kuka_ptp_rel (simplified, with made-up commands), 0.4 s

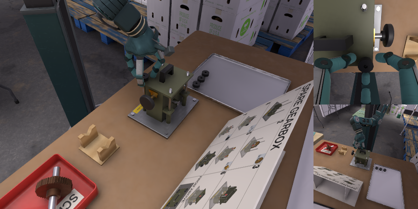R joints 84 13 90 41 -104 93, 187 -358 161, 0 -1 -100, -98 -21 0, 46, tips 0 -31 152, 27 16 152, -27 16 153. Torso joints 817. Base. Camera 120 -893 571, 14 69 -70, 98 -19 1

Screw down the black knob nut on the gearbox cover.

GRIP(29.3)
SET_thumb({thumb_x 0.0, thumb_y 10.3, thumb_z 0.4})
SET_index({index_x -8.4, index_y -4.6, index_z -0.1})
SET_middle({middle_x 9.9, middle_y -5.9, middle_z -0.1})
